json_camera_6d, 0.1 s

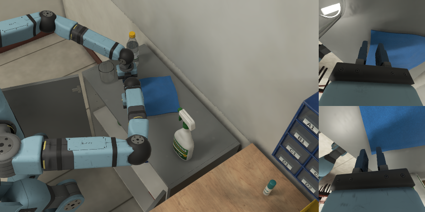R -123 17 1654, -3 60 80, 98 -14 15, 24. L -160 -125 1761, -3 60 80, 98 -15 15, 24. Camera 2178, 4 -60 -80
{"right": {"position": [-0.123, 0.017, 1.654], "rotation": [-0.201, -0.784, 0.588, 0.979, -0.141, 0.146], "gripper": 0.024}, "left": {"position": [-0.160, -0.125, 1.761], "rotation": [-0.208, -0.784, 0.585, 0.978, -0.148, 0.150], "gripper": 0.024}}

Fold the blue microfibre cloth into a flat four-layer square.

{"right": {"position": [-0.124, 0.025, 1.662], "rotation": [-0.203, -0.784, 0.587, 0.979, -0.143, 0.147], "gripper": 0.024}, "left": {"position": [-0.160, -0.117, 1.769], "rotation": [-0.210, -0.784, 0.585, 0.977, -0.150, 0.151], "gripper": 0.024}}
